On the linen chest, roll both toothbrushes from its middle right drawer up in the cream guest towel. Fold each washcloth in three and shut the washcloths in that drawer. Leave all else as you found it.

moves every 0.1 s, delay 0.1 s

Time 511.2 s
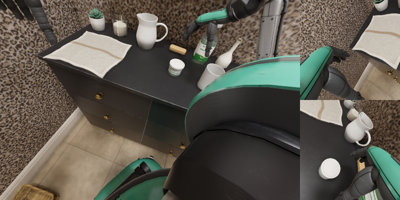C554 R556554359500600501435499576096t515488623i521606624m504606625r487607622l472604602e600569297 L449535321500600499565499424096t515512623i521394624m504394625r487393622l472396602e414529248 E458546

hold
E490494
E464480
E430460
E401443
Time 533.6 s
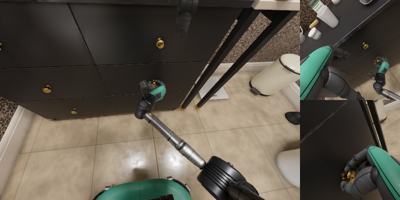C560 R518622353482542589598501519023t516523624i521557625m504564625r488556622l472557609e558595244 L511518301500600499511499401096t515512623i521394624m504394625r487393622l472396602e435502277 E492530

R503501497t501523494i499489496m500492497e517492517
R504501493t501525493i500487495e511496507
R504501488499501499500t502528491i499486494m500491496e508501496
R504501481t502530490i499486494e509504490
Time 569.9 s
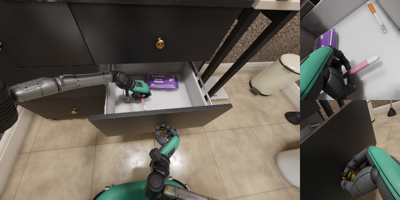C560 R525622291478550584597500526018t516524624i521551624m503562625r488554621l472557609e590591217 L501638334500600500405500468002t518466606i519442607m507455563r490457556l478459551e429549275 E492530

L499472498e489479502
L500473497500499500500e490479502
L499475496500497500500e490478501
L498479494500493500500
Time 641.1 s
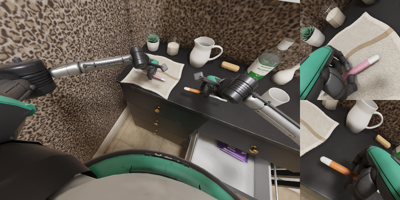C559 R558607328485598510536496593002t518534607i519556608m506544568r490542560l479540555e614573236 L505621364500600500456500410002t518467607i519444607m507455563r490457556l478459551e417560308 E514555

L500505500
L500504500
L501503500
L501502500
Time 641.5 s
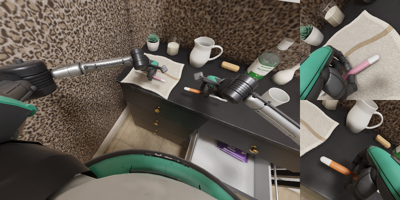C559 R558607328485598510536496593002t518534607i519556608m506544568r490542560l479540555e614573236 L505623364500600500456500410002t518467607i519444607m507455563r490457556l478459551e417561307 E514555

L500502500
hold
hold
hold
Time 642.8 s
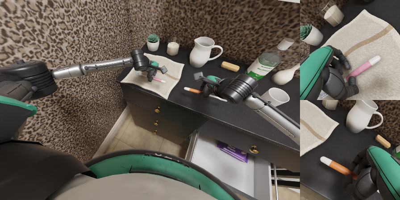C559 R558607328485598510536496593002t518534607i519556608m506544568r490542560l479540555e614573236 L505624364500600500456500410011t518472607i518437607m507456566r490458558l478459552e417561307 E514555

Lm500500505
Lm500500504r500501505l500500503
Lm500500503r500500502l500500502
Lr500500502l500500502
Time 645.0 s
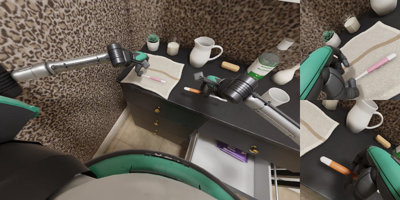C559 R558607328485598510536496593002t518534607i519556608m506544568r490542560l479540555e614573236 L491608363514598512456517412017t517475606i517431607m507457574r490460566l478460559e398553297 E514555

R489500506 L468498495509501491500
R483500510499501500500 L470500496511501491500
R477500512 L472501496512502490500
R475500514500501500500 L475502496511502491500
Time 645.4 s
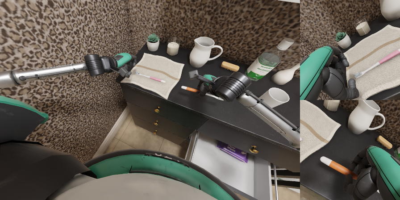C559 R554607330485598509537497593002t518534607i519556608m506544568r490542560l479540555e610575240 L478606362526593526459535416018t516476606i517430607m507457574r490460566l478460559e386547284 E514555

R475500514500501500500 L478503496510502492500
R474500515500502500500 L481503497509502492500
R473501515e478506525 L483503497508502493500
R471500516500501500500e477504525 L485503498507501493500e496502488
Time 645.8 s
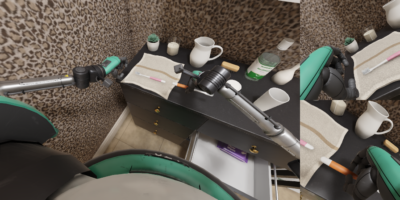C559 R543607336485598509538498592002t518534607i519556608m506544568r490542560l479540555e601580250 L469607361538584538462552423018t516476606i517430607m507457574r490460566l478460559e381543275 E514555

R470501517500501500500e475503524 L488503498506501494500
R469501517500502500500 L491503498505501496500
R470501517500502500500i501496498
R470502517500502500500
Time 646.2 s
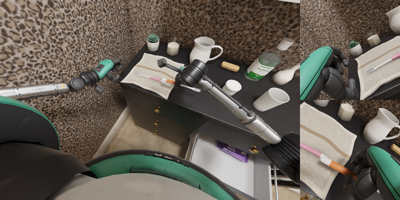C559 R531607343485599508540498592002t518534607i519556608m506544568r490542560l479540555e591582260 L463608360545578544465561429018t516476606i517430607m507457574r490460566l478460559e380543272 E514555

R471502517
R471502516500502501500t501503499m500500499r500500499l500500499
R471502516t501504498i501495497m500500498r500500498
R471503515500501500500t500505498m500500497l500501498e473494517
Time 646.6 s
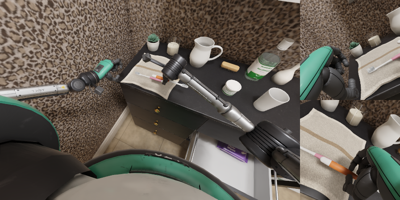C559 R519608350485599508543499590002t518533607i519556608m506544568r490542560l479540555e579582268 L463608360545577545465561429018t516476606i517430607m507457574r490460566l478460559e380543272 E514555

R472504515500501500500i501494497m500500497r499501498e474493516
R472507515r499501498l500501498e473494513
R473513515m500501498e473495510
R474516514r500501498e474494509
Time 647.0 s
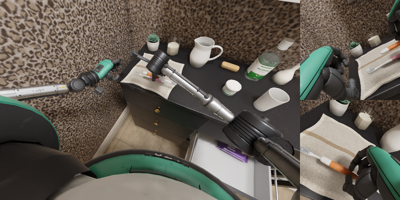C559 R506610357484599507544500590002t518533607i519556608m506544564r490542558l478541552e567580274 L463608360545577545465561429018t516476606i517430607m507457574r490460566l478460559e380543272 E514555

R478517512e479492509
R482516510501500500500e485490510
R487513508e489491508
R491508506e492493506
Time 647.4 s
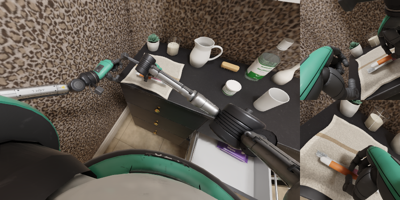C559 R497618362485599507544500590002t518533607i519556608m506545563r490543556l478541551e558576279 L463608360545577545465561429018t516476606i517430607m507457574r490460566l478460559e380543272 E514555

Rl500500499
R499500500t500504498i500496498
Rt500503498i500497498m500499502r500499501l501500501
Rm500499503r500499503l501499502
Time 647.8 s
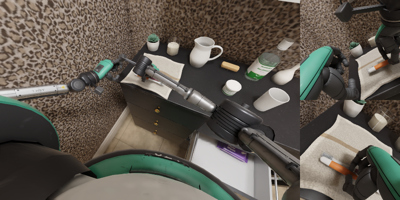C559 R494620363485599507544500590002t518533607i519556608m506545563r490543556l478541551e556574280 L463608360545577545465561429018t516476606i517430607m507457574r490460566l478460559e380543272 E514555

R500500500m500499503r500499503l501499503
R500501500t500502499m500500503
R500502500e502496503
R501502501e504494505
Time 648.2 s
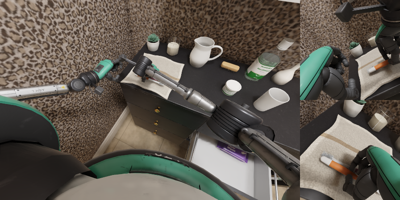C559 R494620363484598507544500590002t518533607i519556608m506544566r490542559l479540554e556574280 L463608360545577545465561429018t516476606i517430607m507457574r490460566l478460559e380543272 E514555

R501501501e503494504
R501501500e502495503
R500501500e502495503
R501501500
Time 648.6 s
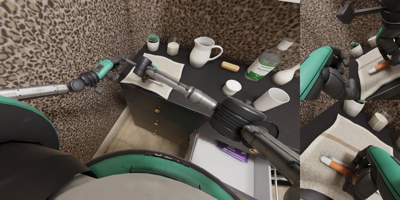C559 R494621363484598507544500590002t518533607i519556608m507544567r490542559l479540554e557572281 L463608360545577545465561429018t516476606i517430607m507457574r490460566l478460559e380543272 E514555

hold
hold
R500500500r500500501l500500501
Rt500501499i500499499
Rt500499500i500501500r500500499l500500499
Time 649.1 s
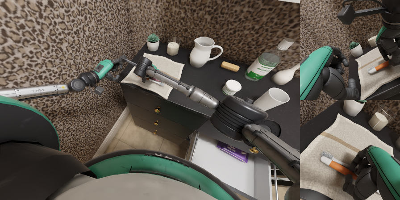C559 R494621363484598507544500590002t518533607i519556608m507544567r490542559l478540554e558572282 L463608360545577545465561429018t516476606i517430607m507457574r490460566l478460559e380543272 E514555

Rr500500499l500500499
Rt500498500i500502500
Rt500494500i499507500m500500502r500500502l500500502
Ri499509500m500499504r500498503l501498503
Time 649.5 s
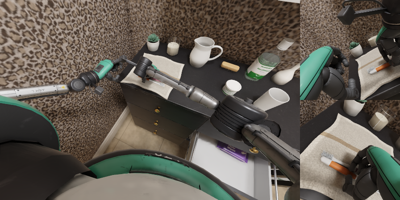C559 R494621364484598507544500590004t518532607i519557608m506544567r490542559l478540553e558572282 L463608360545577545465561429018t516476606i517430607m507457574r490460566l478460559e380543272 E514555

Rr500498504l501498503
Rm500500504r500498503l501499503
Rm500500503r500500502
Rr500500502
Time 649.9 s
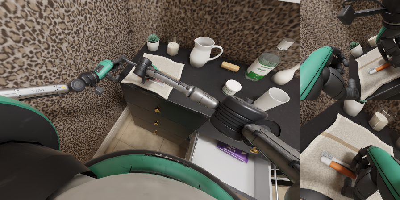C559 R494621364484598507544500590013t518527607i518566608m506543572r490540563l479538557e558572282 L463608360545577545465561429018t516476606i517430607m507457574r490460566l478460559e380543272 E514555

Rr500500502l500500501
Rr500500502l500500501
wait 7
R500494500
R500488500i500501500e504492505
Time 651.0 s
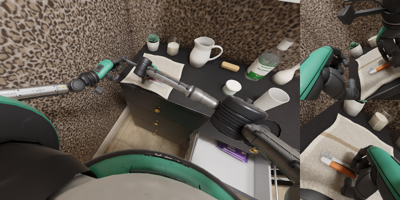C559 R494621363484599507544500590013t518527607i518566608m506543574r490540566l479539559e558572282 L463608360545577545465561429018t516476606i517430607m507457574r490460566l478460559e380543272 E514555

R501482500e508486509
R503480499501501499500t499498500i499502500e510484509
R507479492505500497500e516491504
R512480484510500495500t499498500i499502500e524498498
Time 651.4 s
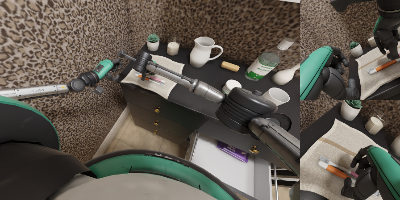C559 R495614363485599509544498590015t517526607i517568608m506543574r490540566l479539559e560567285 L463608360545577545465561429018t516476606i517430607m507457574r490460566l478460559e380543272 E514555

R518484476512500495500i500501500e530503494
R521487471512500494500t500499500i500501500
R521492470512499494500i500501500
R518497472513499494500
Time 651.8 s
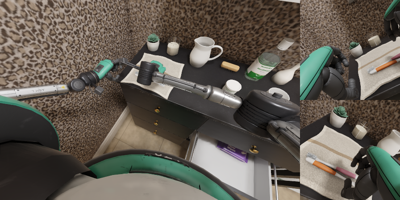C559 R503607354493596526543479588017t517524607i517569608m506543574r490540566l479539559e572567283 L463608360545577545465561429018t516476606i517430607m507457574r490460566l478460559e380543272 E514555

R516500475513499494500
R513501476514499494500
R512502476514500494500e513502492
R511502477514500494500
